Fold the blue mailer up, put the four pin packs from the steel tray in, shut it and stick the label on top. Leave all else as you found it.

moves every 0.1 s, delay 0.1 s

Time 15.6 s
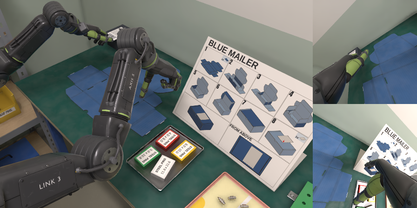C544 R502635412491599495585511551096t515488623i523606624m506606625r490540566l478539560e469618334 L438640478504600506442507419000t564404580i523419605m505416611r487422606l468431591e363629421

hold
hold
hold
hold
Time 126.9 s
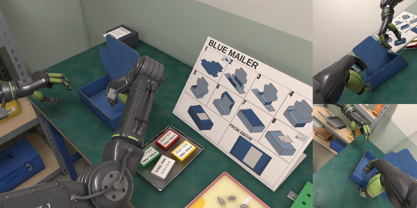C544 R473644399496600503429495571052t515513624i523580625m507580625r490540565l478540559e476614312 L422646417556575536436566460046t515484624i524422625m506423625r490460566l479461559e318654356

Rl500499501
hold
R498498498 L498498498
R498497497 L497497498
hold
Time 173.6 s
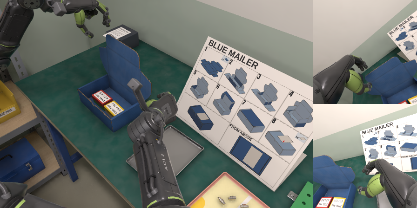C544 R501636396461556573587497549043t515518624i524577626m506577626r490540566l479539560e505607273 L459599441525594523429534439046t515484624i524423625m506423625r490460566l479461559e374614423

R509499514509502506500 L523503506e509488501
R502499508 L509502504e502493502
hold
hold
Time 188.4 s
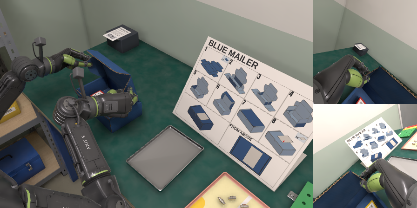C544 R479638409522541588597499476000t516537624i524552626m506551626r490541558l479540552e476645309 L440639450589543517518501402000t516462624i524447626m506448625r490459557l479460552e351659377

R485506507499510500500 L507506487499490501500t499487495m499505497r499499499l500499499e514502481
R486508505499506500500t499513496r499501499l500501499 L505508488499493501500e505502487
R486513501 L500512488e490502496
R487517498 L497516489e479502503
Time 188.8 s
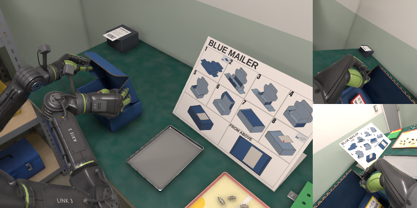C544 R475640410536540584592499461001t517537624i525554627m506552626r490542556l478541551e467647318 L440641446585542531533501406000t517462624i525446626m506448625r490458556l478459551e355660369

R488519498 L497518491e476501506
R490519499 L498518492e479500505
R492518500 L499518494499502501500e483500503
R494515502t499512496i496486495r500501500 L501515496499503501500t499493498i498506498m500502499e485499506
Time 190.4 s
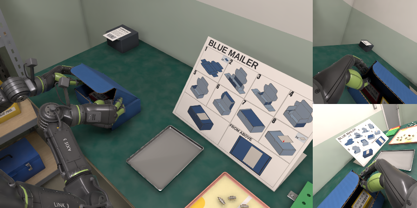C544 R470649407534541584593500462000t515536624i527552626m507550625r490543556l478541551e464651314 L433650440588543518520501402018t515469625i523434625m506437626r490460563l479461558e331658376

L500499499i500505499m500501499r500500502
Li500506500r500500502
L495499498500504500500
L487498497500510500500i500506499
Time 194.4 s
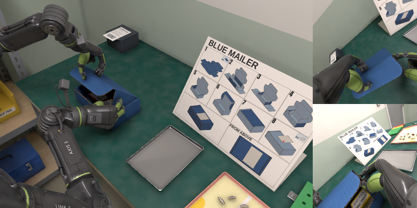C544 R469649407528542586595500469005t516533624i527555626m506553625r490543556l478541551e466651311 L447634428487599489430483431038t515480625i524428625m506427625r490460566l478461559e366610428

R496498495t500498500i500501500m500503500e497503495 L500501499
R493499492500497500500t500497500i499508499m500509500r500500503l500500503e493506490
R491499488500494500500t499499500i498508499r500499504l500499503e496507482 Lt501498500m501500501
R492499484500490500500t499500500i498505499r500498507l501498506e507502476
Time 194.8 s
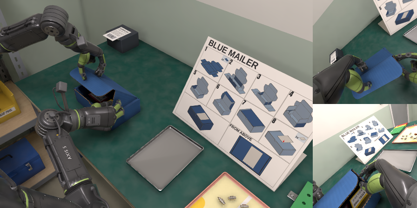C544 R467649405524542587596500473013t516531624i526559626m506559625r490542558l478541552e465652308 L447634428487599489430483431038t515480625i524428625m506427625r490460566l478461559e366610428

R493498482501487500500l500499504
R499499485497487500500i499500500r500501503l500500503
R508500493489489501500r500500502l500500502
R515502500484492501500r500500502 L498502497502500498500t500499499m500501500
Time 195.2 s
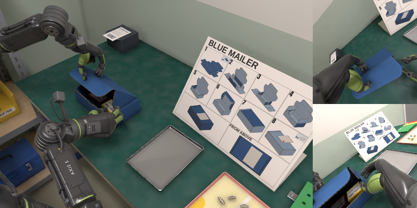C544 R465649399509546589600500491016t515531624i524563625m506562625r490541564l478540557e470651297 L447634428487599489430483430037t515479625i524428625m507427626r490460566l478461559e366610428

R517503502483493501500e521485507 L495506495505500494500
R510506503486494501500r500499501l501500501 L493507494507500492500m499501500
R500512505 L493507494508500493500t500499500e483507501
R495517505l500499501 L494506495507500493500
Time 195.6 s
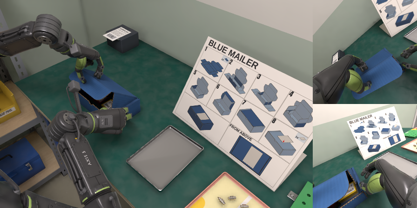C544 R470652400500564577600500500016t515532624i524563625m506562625r490540566l479540559e478646299 L446637426495600497429494430037t515479624i524428625m506427626r490460566l478461559e361613428

R496516502 L495506496507500493500
R498512499 L496506496508500492500t500501500
Rt495498501 L497507497510500490500
Rt492497501 L498508498511500488500t500501501
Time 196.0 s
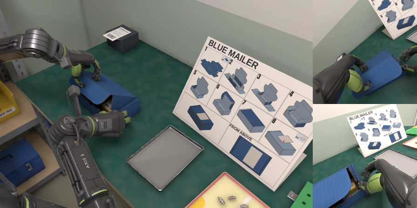C544 R469657400499563578600500500014t522534623i524563625m506562625r490540566l478539560e476647298 L444639425507599508429511430036t515478624i524428625m506427626r490460566l478461559e355616427

R500507501t490496501 L497509498512500488500t500501501
Rt488496501 L498509499512500488500
Rt487495501 L500509500512500488500
Rt486495501 L501508501510500490500
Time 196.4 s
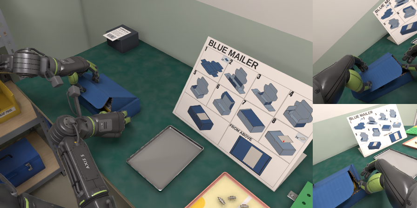C544 R469656400499562578600501500013t522534624i524563625m506562625r490540566l478539560e476647298 L444642425524594525433535434037t515479625i524428625m506427626r490460566l478461559e348622425

Rt485494501 L503508503507500493500
Rt484494501 L504506504504500496500
Rt483493500
Rt482493500 L501502502
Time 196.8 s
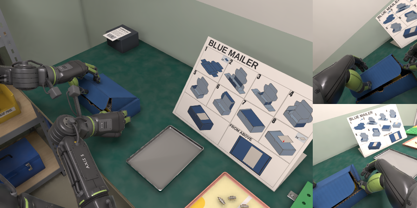C544 R469656401499562578600500500013t520534624i524563625m506562625r490540566l478539560e476647298 L445644425532589533437546438037t515479625i524428625m506427626r490460566l478461559e344626423

Rt481492500
Rt481492499
Rt480492499
Rt480491499 L502502503
Rt479491499 L504504504
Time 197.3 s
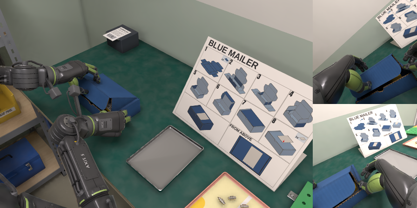C544 R469656401500562579600501500014t519533624i524563625m506562625r490540566l478539560e476647298 L445644425532589533437546438037t515479625i524428625m506427626r490460566l478461559e344626423

Rt479491499 L506505505
Rt478491499 L505506505t500500499
L504506504
Rt478490499 L502507503501499499500t501499500e500501500
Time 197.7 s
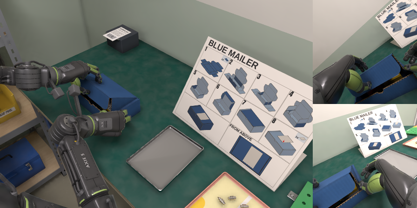C544 R469656401500562579600500500015t517533624i524563625m506562625r490540566l478539560e476647299 L446646427532589533437546438038t514480624i524428625m506427626r490460566l478461559e345627422

Rt477490499 L501506502
L501504502501500499500t501499500m500501499
Lt501495500i500503500m500504499r500500499
Rt477489498 Lt501493499i500504499r500500497l501500498
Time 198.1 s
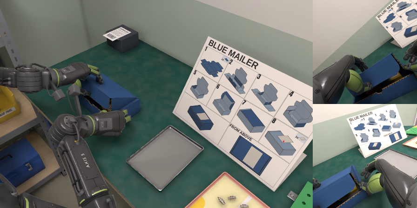C544 R469656401500562579600500500015t517533624i524563625m506562625r490540566l478539560e476648299 L447647427533588534438548438039t514481624i524427625m506427625r490460566l478461559e344627422

hold
Rt477488498 L501503501r500500497l501500497
Lr500500497
Rt478488499 Lm500504499l500500498
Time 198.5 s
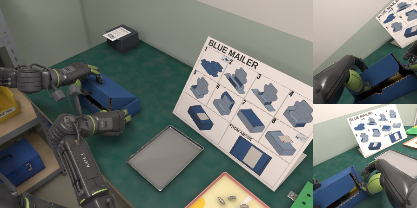C544 R469655401500562579600500500015t516532624i524563625m506562625r490540566l478539560e476648299 L447647427533588535438548438036t515479624i524428625m506428625r490460563l479461557e344627422

Rt478488499 L500505500502500499500r500500497l500499498
L499508499504500497500l500499498
Rt478487499 L498511499505499495500t500496500m500503500r500499498
Rt479487499 L497514498505500494500l500499499
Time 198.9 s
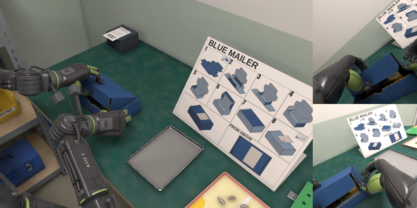C544 R469655401500562579600500500016t516532624i524563625m506562625r490540566l478539560e476648299 L447647427536585538439552440036t515478624i524428625m506428625r490460559l479460554e343628422

L496517497506500494500r500499499l500499499
R498510498 L495518495506500495500i499505500r500499499
R501503497 L494515495500500501500t501498500
R505495493t480487499 L494512495492500508500t501498500m500511498
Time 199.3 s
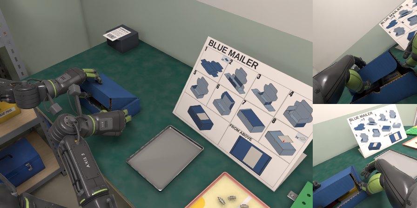C544 R469655401500562579600500500016t516532624i524563625m506562625r490540566l478539560e476647299 L446649426545577546446564446040t515476624i524422626m506421626r490459558l478459553e339632418

R515487483t482490499e515490487 L496510497488500513500t501497500i499512499
R524482473498499499500m500501500e522484476 L498505499487499514500i499508499m500509498r500500501l501500501
R520482478497495496500t507505501e522482478 L499498499487499514500t500496499
R508489488494490492500t516509501i500501500m500501500e518484486 L499499498486500514500i500502500
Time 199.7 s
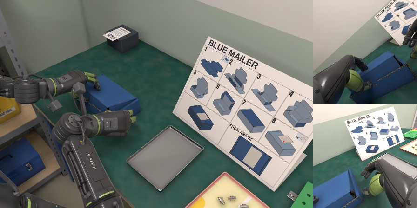C544 R477650394499564576600500501028t497520624i524563625m506563625r490540566l478539560e484642291 L444652424530589533437545437035t515477624i523428625m507426626r490458558l479459553e343629421

R501493495493488490500t515509500m500501500e516485492 L499502498486500513500t500499500
R500494496493487490500t509504499i500502500m500502500 L499504500486500513500t500505501i501498500m500499500r500502507l501502506
R500494496492487491500 L499505499487500513500i500498500
R499500500502503502500t501500500 L499497499503500497500i500498500
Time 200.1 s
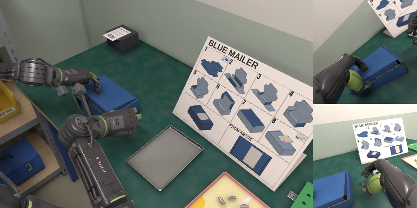C544 R478648391496571570598488517020t514529624i524564625m506564625r490540566l478539560e489637289 L443654424514598516431521431033t515476624i524429625m507428625r490459561l479460555e347625423

Ll500500501
L498497499
hold
hold
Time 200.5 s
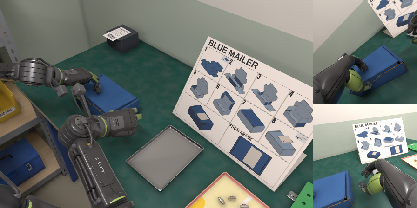C544 R477648391497570571598490515021t515529624i524565625m506565625r490540566l478539560e488638289 L443653424517597518432525431038t515479625i524427625m507427625r490460566l479461559e347626423

R501498499497496497500t500497500i500503500m500503500 L500501500497500503500
R501496498495492494500t500500501i500500501m500499500 L500503500493500507500
R501494497494490493500t500501500i500499500m500499500 L500504499491500509500
R502495497494490493500t500501500i500499500m500499500 L500504499490500509500
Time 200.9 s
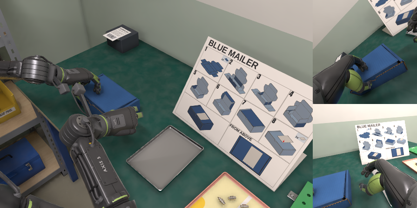C544 R478647391496573568597486521024t515527624i524566625m506567625r490540566l478539560e490636288 L443654424512598513430518430038t515479625i524427625m507427625r490460566l479461559e348625423

R501494496494488493500e514482494 L500505500490500510500
R500494495493487492500t500498500i500502500m500502500 L500505500491501509500i500501500m500501500
R500494495492487491500 L500505500493500507500
R500494496492487490500t500498500i500502500 L500503500495500505500i500502500
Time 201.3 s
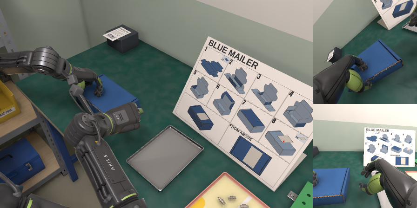C544 R478645390493580560590479539023t515528624i524566625m506566625r490540566l478539560e495629286 L443656423498600499429498430038t515479625i524426625m507427625r490460566l479461559e353623424

R500494496492487490500m500501500 L499495499
R500494495492487491500t500498500i500502500m500501500 L496484499
R500494495493487491500t500499500m500501500 L485467503e492484510
R499494495493487491500t500498500m500502500 L475460506e483480513
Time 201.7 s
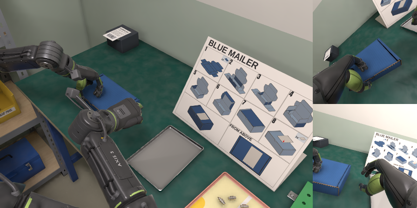C544 R479644388495587548577473558027t515526624i524568625m506568625r490540566l478539560e499623284 L443653423494600495429492430037t515479625i524428625m507427625r490460566l479461559e356621425

R498494496492487491500 L480473504
R498494496492487491500i500501500m500502500 L491490501
R500494496493487491500 Li500499500
R501494496493486491500t500498500i500502500m500501500
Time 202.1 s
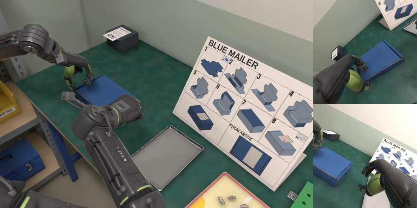C544 R479642386499593537560471575030t515524624i524569625m506570625r490540566l478539560e503617283 L436643425494600495429492430037t515479625i524428625m507427625r490460566l479461559e351616428

R500494496492487491500m500501500
R499495496493488491500e506484501
R499496496494490493500e505487500
R499496497496493495500
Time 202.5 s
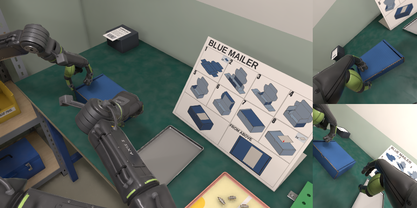C544 R479640384505596528540473587033t514523624i524571625m506571625r490540566l478539560e505610283 L436643425494600495429492430038t515479625i524427625m507427625r490460566l479461559e351616428

R499498498498496497500
hold
R499499500
hold
